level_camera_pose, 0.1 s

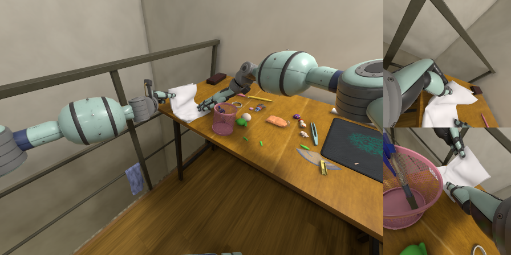R 128 386 569, 9 100 -3, -91 9 40, 29, tips 55 104 74, 26 140 101, 4 155 99, -17 141 101. L -89 304 607, 74 23 63, 67 -18 -72, 0, tips 14 -38 126, 17 -51 125, 6 -44 69, -10 -41 62. Camera 1124, 0 63 78, 100 0 0
R532597392509600497409509540029t500500500i500500500m500500500r500500500 L478576402574523563567482428000t500500500i500500500m500500500r500500500

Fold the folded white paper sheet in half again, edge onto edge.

R532598392511599496409511540027t501500500i500499502m500498503 L480575400573522565567498426000t501491498i501506498m500500501
